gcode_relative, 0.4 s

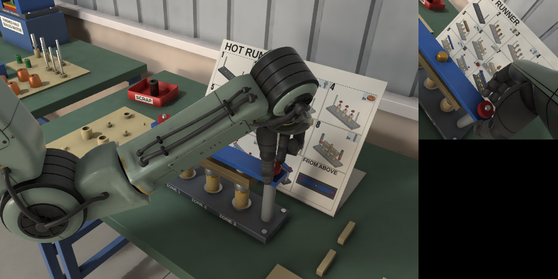R 570 125 158, 0 0 -100, 52 86 0, 48, tips 20 21 149, 31 89 150, 8 88 150, -13 49 80. Base. Camera 341 -407 597, 16 81 -56, 98 -20 -1

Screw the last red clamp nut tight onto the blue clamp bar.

G91 G1 X-1.3 Y9.8 Z-0.6 A0.0 B0.0 C0.0 S46.0
M100 (thumb) -0.9 0.3 0.0
